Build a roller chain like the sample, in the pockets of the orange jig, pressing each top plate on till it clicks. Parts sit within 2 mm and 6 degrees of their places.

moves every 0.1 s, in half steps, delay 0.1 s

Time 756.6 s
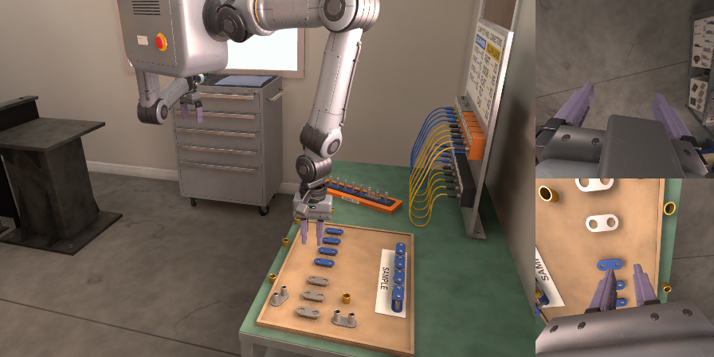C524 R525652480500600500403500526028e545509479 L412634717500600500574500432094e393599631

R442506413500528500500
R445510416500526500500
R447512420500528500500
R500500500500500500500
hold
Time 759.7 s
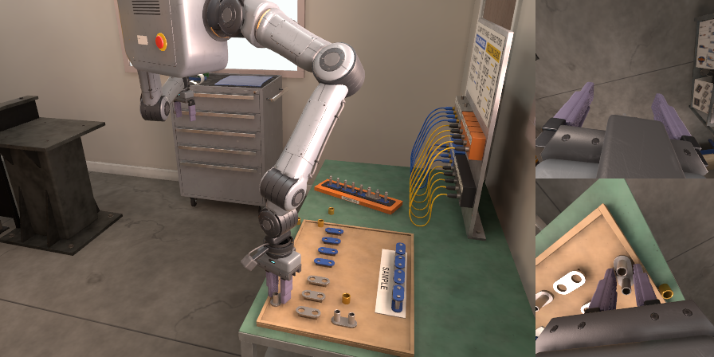C524 R506669451500600500423500564028e541540480 L403634726500600500574500432094e393598638

hold
hold
hold
hold
R500492500
R500482500
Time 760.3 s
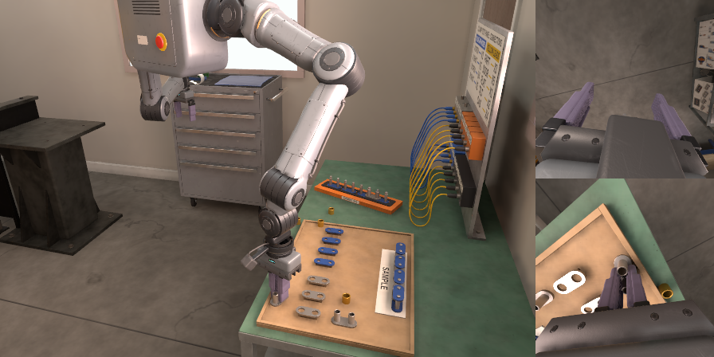C524 R506669451500600500423500564012e541540480 L403634726500600500574500432094e393598638

R502472498
R500466500
R500468500
R500478500
R500488500
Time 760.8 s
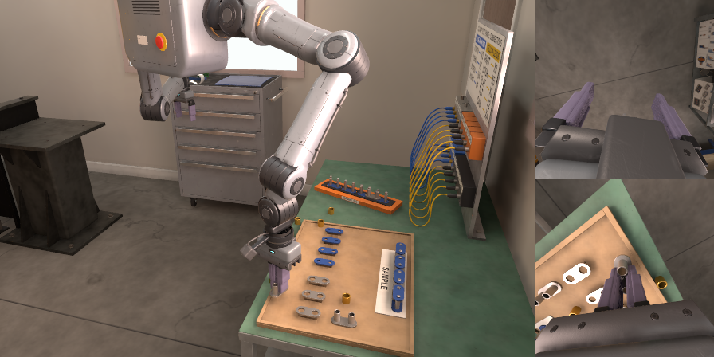C524 R506661451500600500423500564012e543533480 L403634726500600500574500432094e393598638

hold
hold
hold
R506482509500492500500
R512462524500482500500
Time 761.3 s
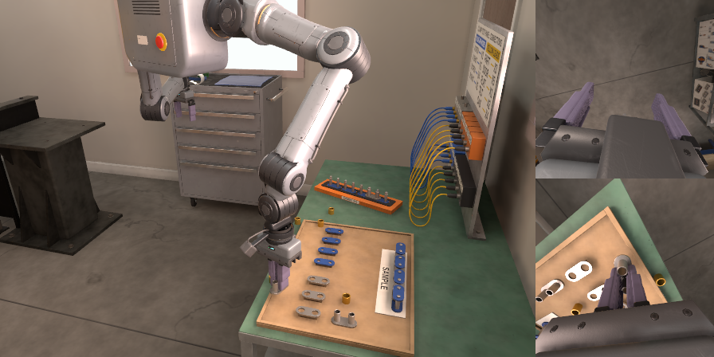C524 R506660451500600500422500563012e543532480 L403634726500600500574500432094e393598638

R527458548500476500500
R540464574500474500500
R547474591500472500500
R549484595500472500500
R549490595500472500500
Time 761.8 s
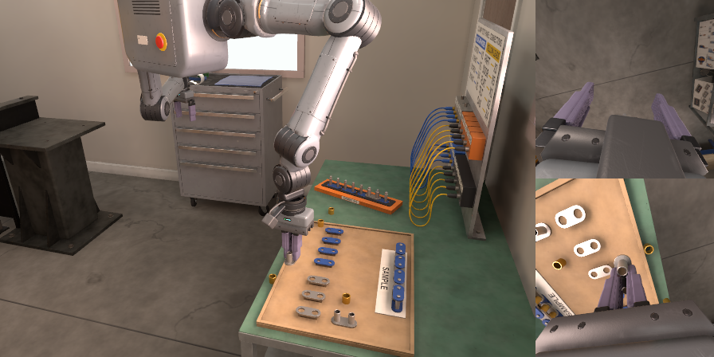C524 R516650469500600500409500542012e546514480 L403634726500600500574500432094e393598638

R550494597500472500500
R550498597500472502500
R550500597500472502500
R551500594500472500500
R550500597500472500500
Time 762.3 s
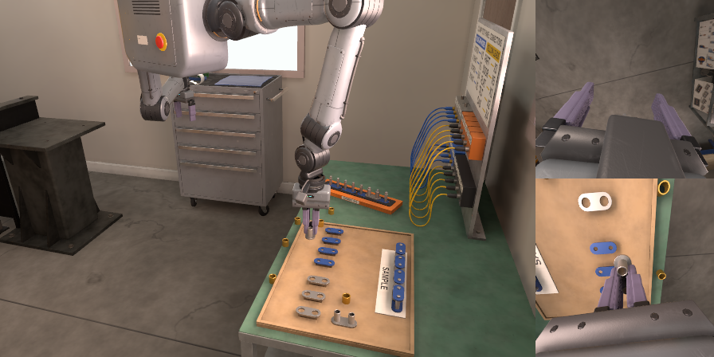C524 R530649496500600500401500516012e547506482 L403634726500600500574500432094e393598638

R550500597500472500500
R552500596500472500500
R550500597500472500500
R550500597500472500500
R549500595500472500500
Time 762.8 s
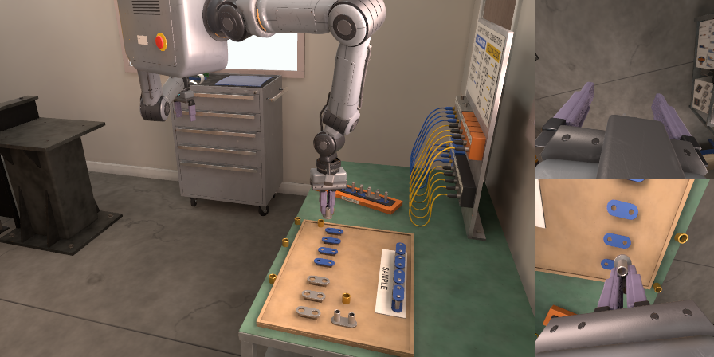C524 R544649523500600500401500488012e549513483 L403634726500600500574500432094e393598638

R551500594500472500500
R552500596500472500500
R550500597500474498500
R549500595500474498500e524560553
R549500595500472500500
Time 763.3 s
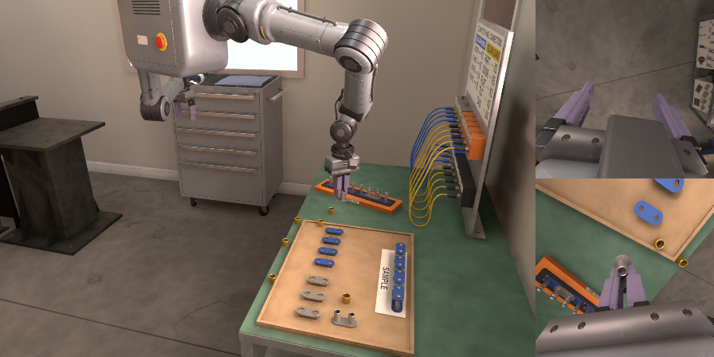C524 R559649552500600500408500460012e555532494 L403634726500600500574500432094e393598638

R552500598500470500500
R550502597498472500500
R547504595500472500500
R546506589500472498500
R542508576500472498500
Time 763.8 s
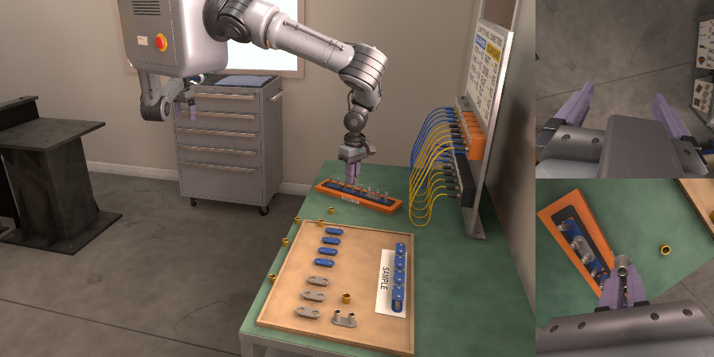C524 R572650577500600500421500438012e560544511 L403634726500600500574500432094e393598638

R534512563500474500500
R521514541500478500500
R512514524502484498500
R506510509
R500504502500498500500
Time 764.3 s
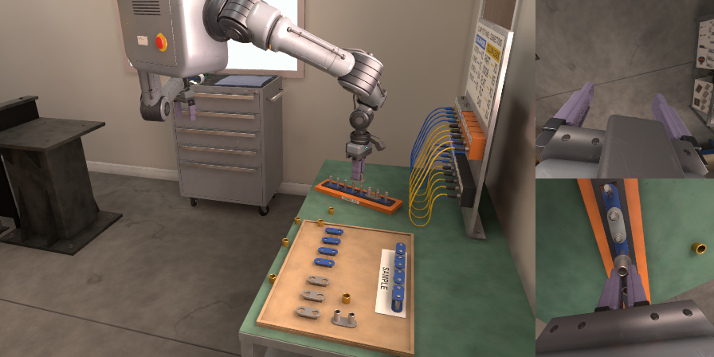C524 R579654589500600500435500424012e562551526 L403634726500600500574500432094e393598638

R500500500
hold
R500502500
R500510500494500503500
R502518500491500508500
R503518504491500508500
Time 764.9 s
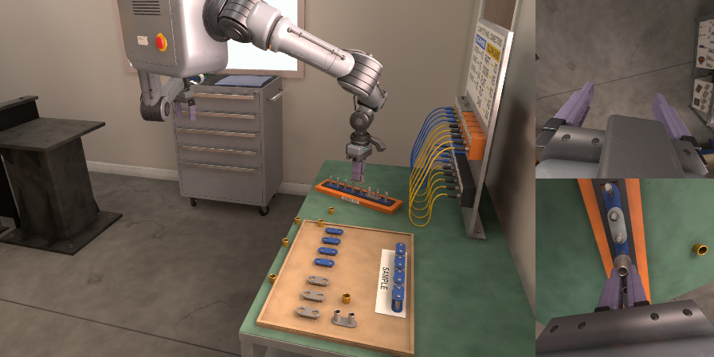C524 R579655589499600498436498423012e562551528 L403634726500600500574500432094e393598638

R502516502493500505500
R500512500
R500506500
R497502496
R497502496
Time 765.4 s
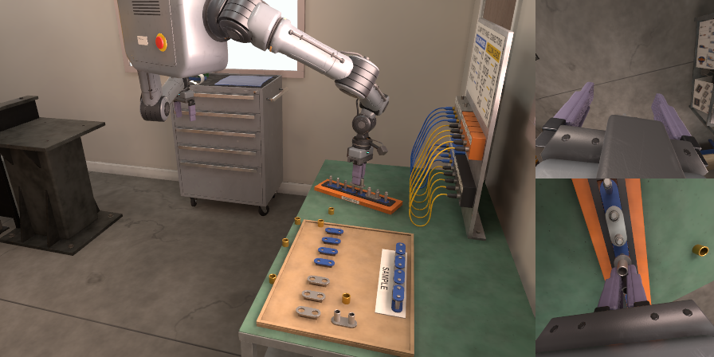C524 R579659590495600494436492424012e561554534 L403634726500600500574500432094e393598638

R499502496505500495500
R500502498509500492500
R500502500509500492500
R500502502507500495500
hold
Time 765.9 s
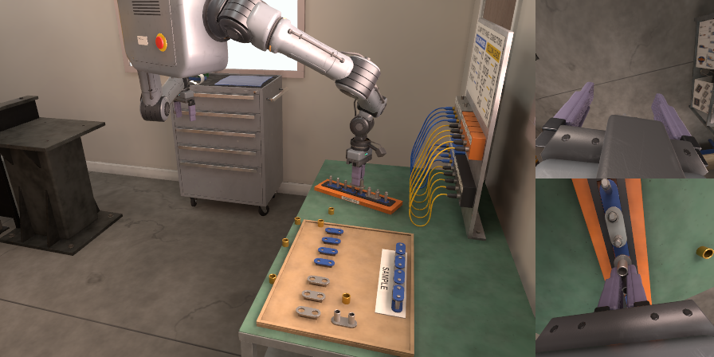C524 R579659589500600499436499423012e561553528 L403634726500600500574500432094e393598638

hold
hold
R500510500
R500520500
R500524500
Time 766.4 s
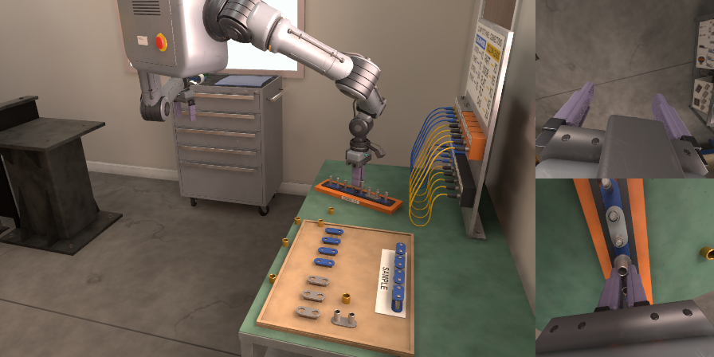C524 R579660589500600500436500423012e561554528 L403634726500600500574500432094e393598638

R500524500e500502512
R500518500e500502510
R500510502500500500514
R500506500
hold
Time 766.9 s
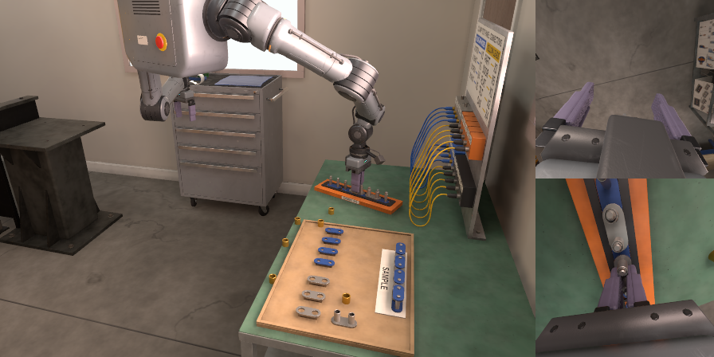C524 R579666589500600500436500423012e560555530 L403634726500600500574500432094e393598638

hold
L500500500
hold
hold
R500488500
R500474500
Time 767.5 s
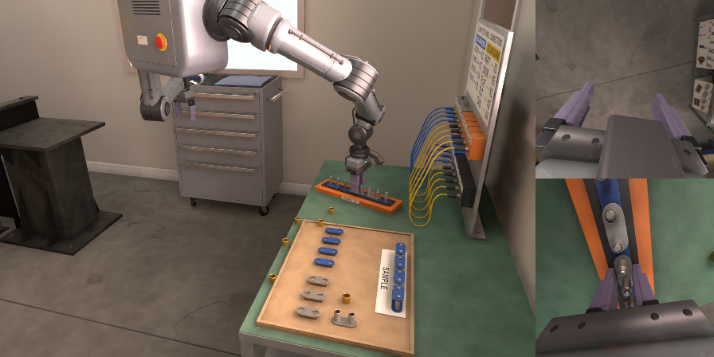C524 R579666589500600500436500423026e560556531 L403634726500600500574500432094e393598638

R502462500
R499458496500500500505
R496462478500498500500
R490470455
R483478426500496502500
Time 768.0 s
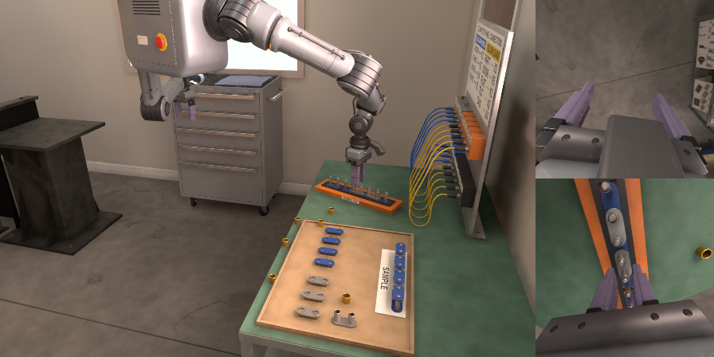C524 R578656586501600500436501423026e562549522 L403634726500600500574500432094e393598638

R478486408500492502505
R476492401500492500497
R476496401500494500500
R478498400500494500500
R478498398500492500500
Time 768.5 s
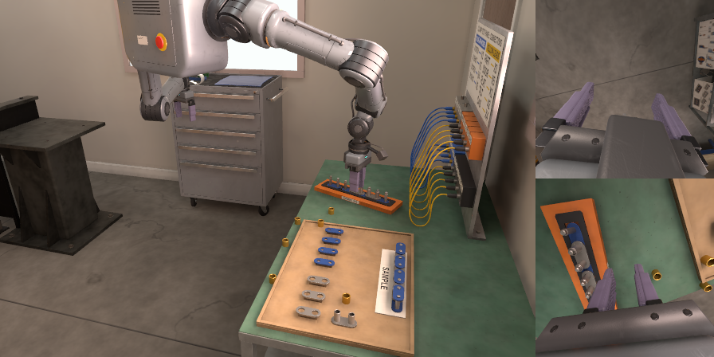C524 R573653563500600500441500420031e559540504 L403634726500600500574500432094e393598638

R478500398500492500500
R476500401500494502500
R476500401500494502500
R478500400500494500500
R478500398500494500500
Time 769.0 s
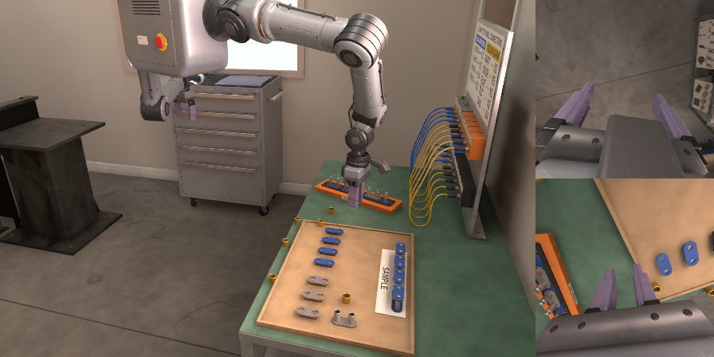C524 R566652535500600500446500416028e553525489 L403634726500600500574500432094e393598638

R476500401500492500500
R478500398500492500500
R478500398500494500500
R478500398500494500500
R476500401500494500500
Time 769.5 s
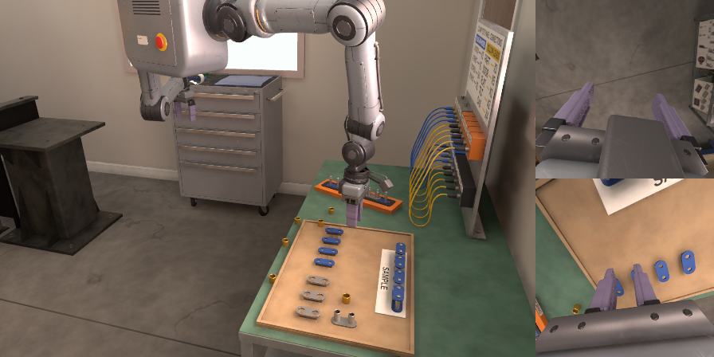C524 R560652507500600500452500412028e549512483 L403634726500600500574500432094e393598638

R476500401500494500500e490480492
R478500398500494500500e490486492
R478500400502492500500e493494493
R476500399500492500500
R476500399500494498500
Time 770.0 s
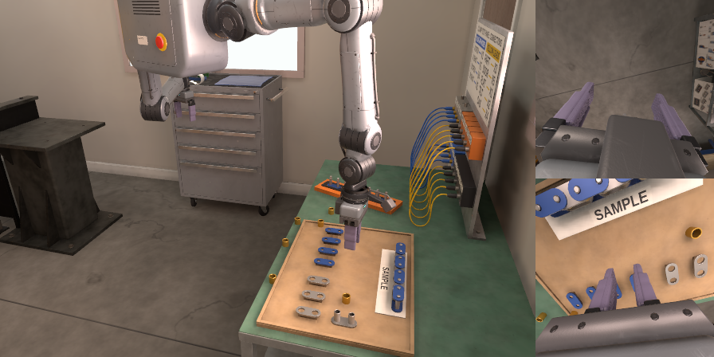C524 R553652478500600500458500409028e546507481 L403634726500600500574500432094e393598638

R476502401500494500500
R476502399500494500500
R478504400500494500500
R479508402500492500500
R478514408500492498500
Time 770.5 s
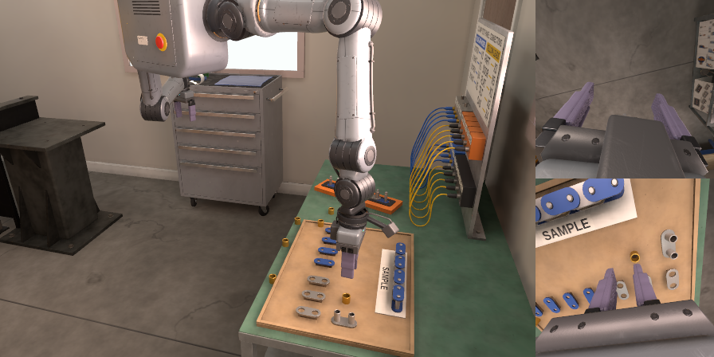C524 R547653450500600500464500407028e547513481 L403634726500600500574500432094e393598638

R480518424500494498500
R486522442500494500500
R494522465
R497520482500496498500
R499514492
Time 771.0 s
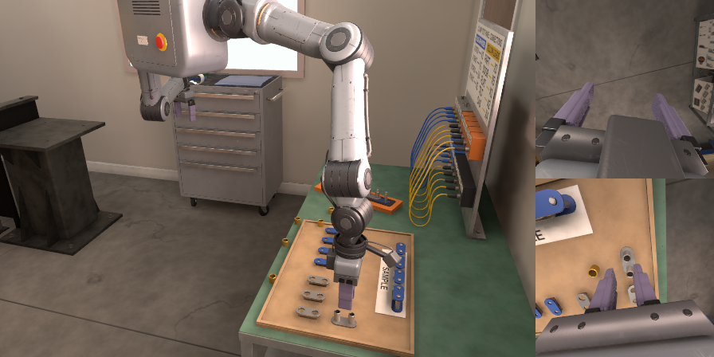C524 R542658432500600501469500405028e544531480 L403634726500600500574500432094e393598638

R499506496498500500500
R502500500
hold
R498502500
R496514501
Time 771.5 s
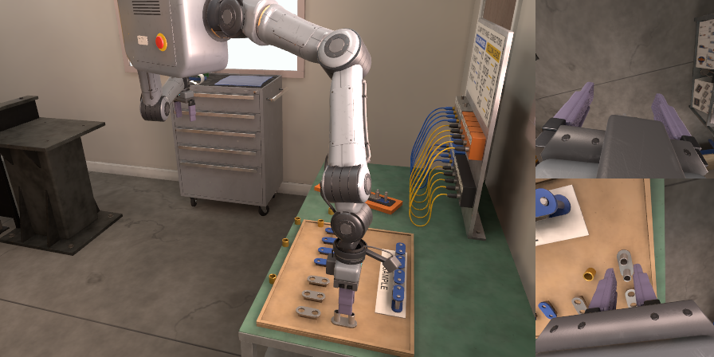C524 R542660431500600500470500405028e543533480 L403634726500600500574500432094e393598638

R496528501
R496536501
R498534500
R500524500
R500516500
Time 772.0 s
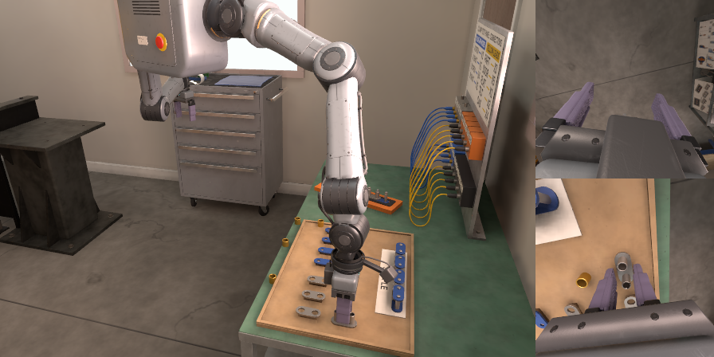C524 R542667431500600500470500405028e541540481 L403634726500600500574500432094e393598638

R500508500
hold
hold
R500500500500500500472
hold
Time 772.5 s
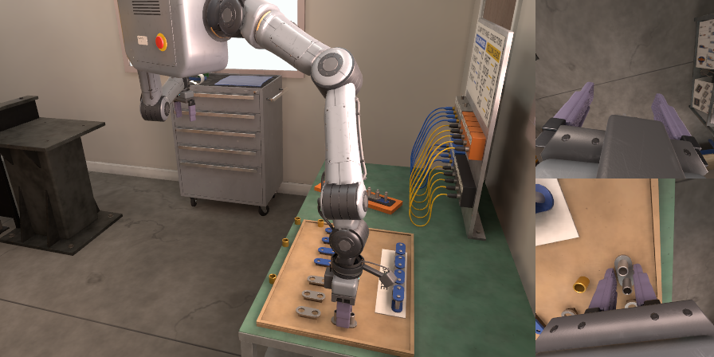C524 R542669431500600500470500405028e540543481 L403634726500600500574500432094e393598638

hold
hold
hold
hold
R500496500
R500486500
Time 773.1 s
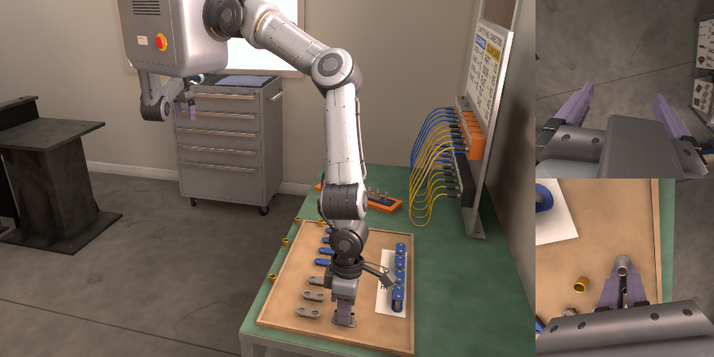C524 R542669431500600500470500405012e540543481 L403634726500600500574500432094e393598638

R502476498
R502466498
R500466500
R500474502
R498484500
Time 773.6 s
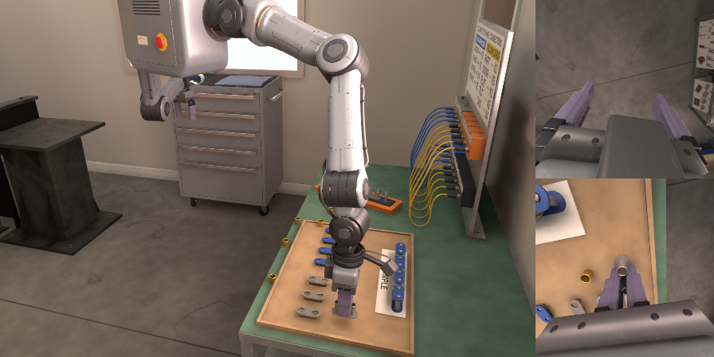C524 R542662431500600500470500405012e542535480 L403634726500600500574500432094e393598638

hold
R500498500
hold
hold
R501482508500502500500
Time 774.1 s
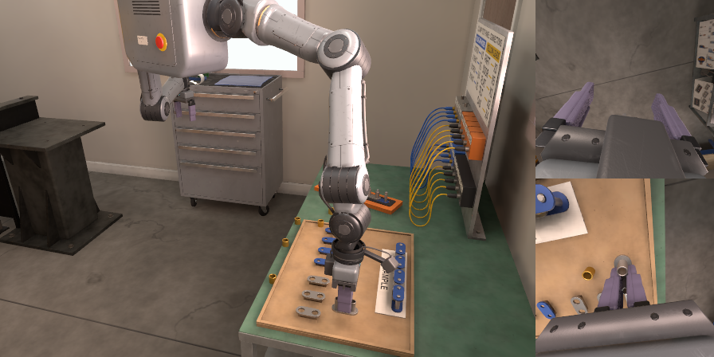C524 R542660431500600500470500405012e543533480 L403634726500600500574500432094e393598638

R504464522500504500500
R511458549500506500500
R512464577500506500500
R513474595502506500500
R514482601502506502500
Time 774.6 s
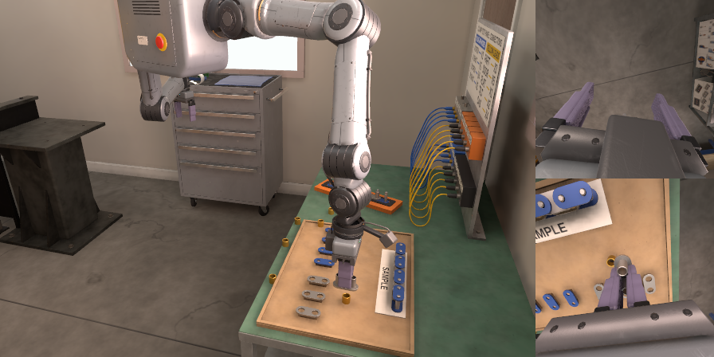C524 R544651444501600499466500406012e546517480 L403634726500600500574500432094e393598638

R514488601500506502500
R516494603500506500500
R516498603500506500500
R514500603500506500500
R516500601500506500500
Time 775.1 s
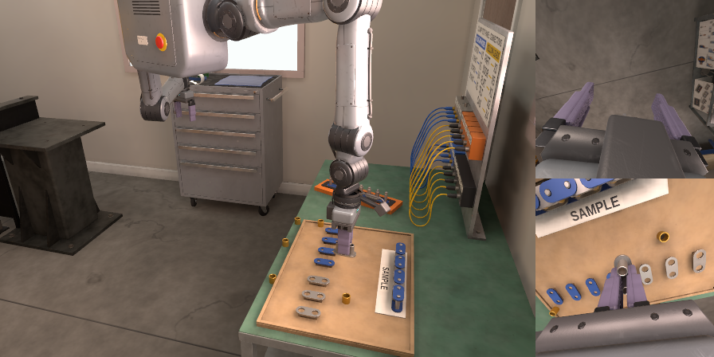C524 R548649472500600500460500408012e546504481 L403634726500600500574500432094e393598638

R516500601500506502500
R516500603500506502500
R514500603500506500500
R514500603502508500500
R514500601500508500500
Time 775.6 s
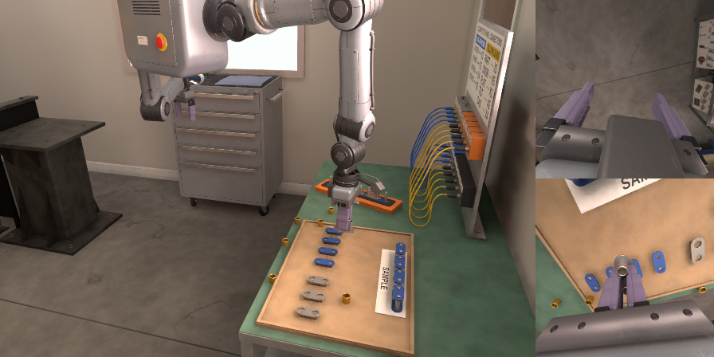C524 R552649501500600500455500411012e547506482 L403634726500600500574500432094e393598638

R516500603500506500500
R516500603500506500500
R514500603500506500500
R514500601500506500500
R516500601500506500500
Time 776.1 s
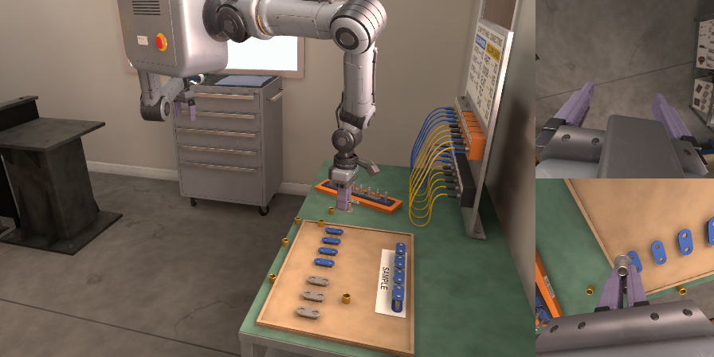C524 R557649533500600500449500414012e552520486 L403634726500600500574500432094e393598638

R516500603500506500500
R515500605500506500500
R514500603500506500500
R514500603500506500500
R516500601500506500500e520556569
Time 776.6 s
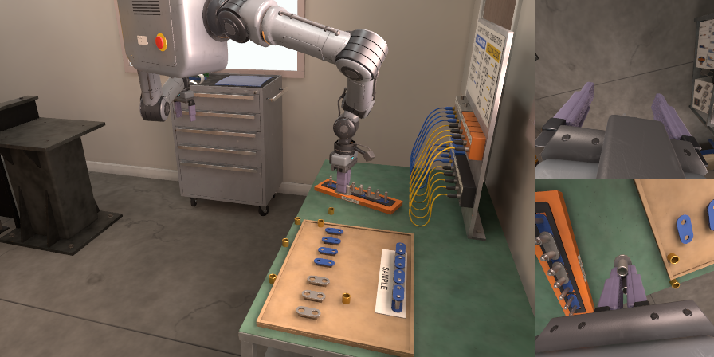C524 R560649558500600500445500417012e556535496 L403634726500600500574500432094e393598638

R516500603500508500500
R516502603500508500500
R514506599500506500500
R512506593500506498500
R510508579500506498500
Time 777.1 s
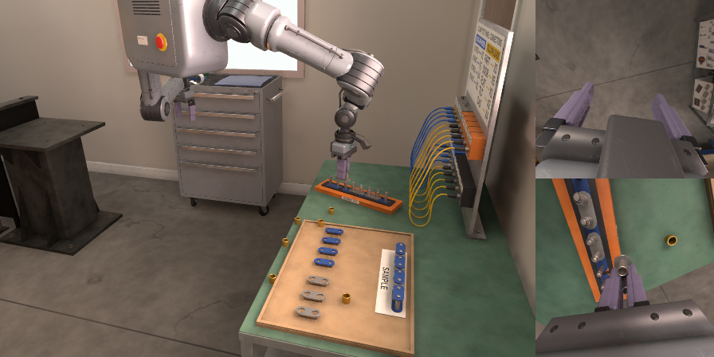C524 R565650587500600500439500421012e560550517 L403634726500600500574500432094e393598638

R509512563500506500500
R507516541500504500500
R504514524500504500500
R502508510
hold
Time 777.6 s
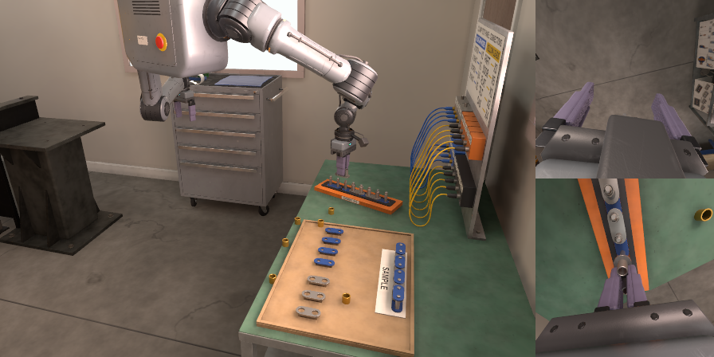C524 R567654600500600500435500424012e560556532 L403634726500600500574500432094e393598638

hold
R500500498
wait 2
R500512500496500503500
R502522500491500508500
R500520502491500508500
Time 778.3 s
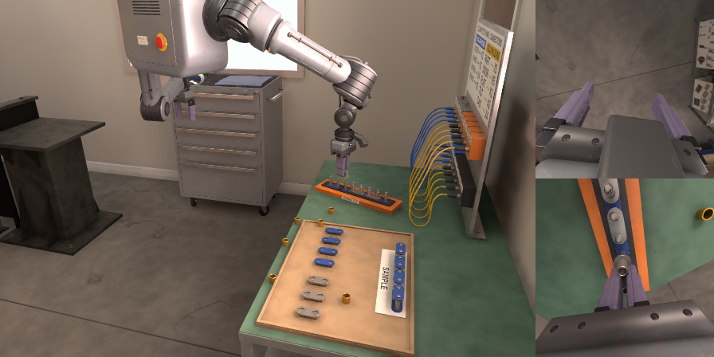C524 R567655599499600499435498424012e560557533 L403634726500600500574500432094e393598638

R501514504493500505500
R502510502
R500506500
R497504496
R497502496
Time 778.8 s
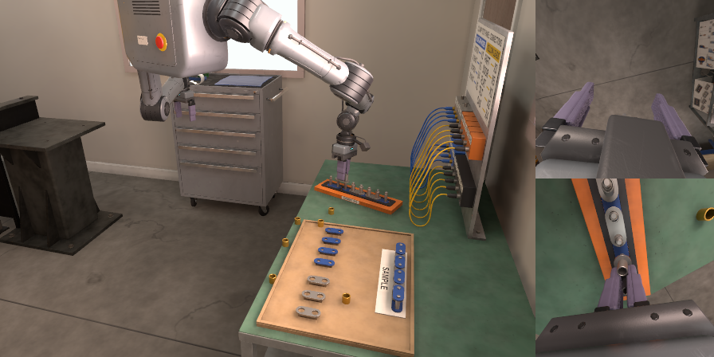C524 R567659600495600493436492424012e559559539 L403634726500600500574500432094e393598638

R499502496506500497500
R500502498509500492500
R500502500509500492500
R500502500507500495500
hold
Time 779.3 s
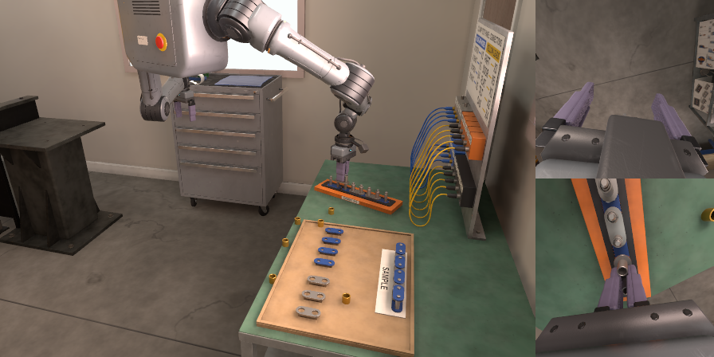C524 R567659599499600499436498424012e559559534 L403634726500600500574500432094e393598638

hold
hold
R500510502
R500520500
R500524500
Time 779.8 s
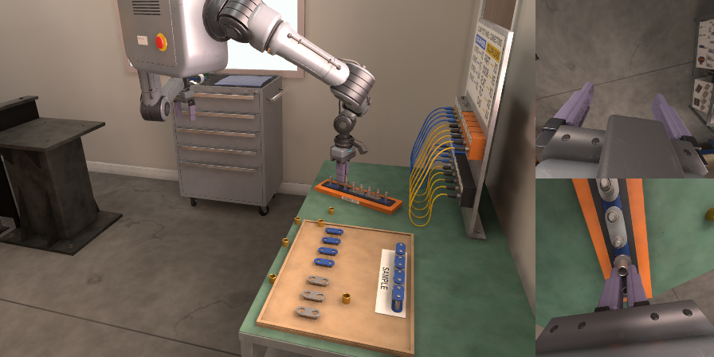C524 R567660599500600500436500424012e558559533 L403634726500600500574500432094e393598638

R500524500
R500518500
R500510500500500500515
R502504500500500500514
R500502500
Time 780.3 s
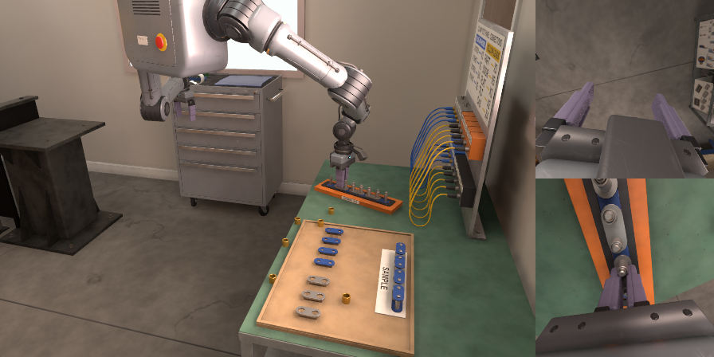C524 R567666599500600500436500424012e557561535 L403634726500600500574500432094e393598638

R500504500
hold
R500500500
hold
hold
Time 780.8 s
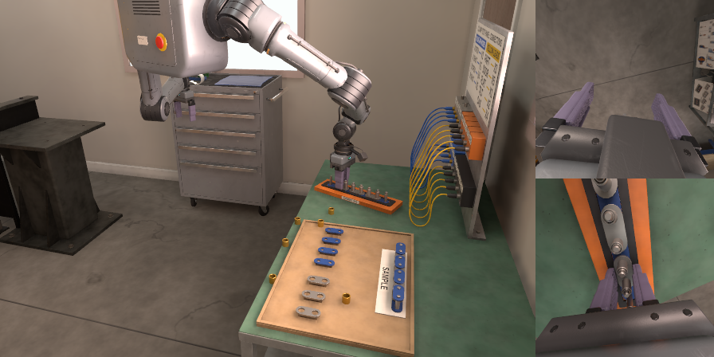C524 R567666599500600500436500424026e557561535 L403634726500600500574500432094e393598638

hold
R500486500
R500472500
R502464500
R497460496500500500506
R490466479
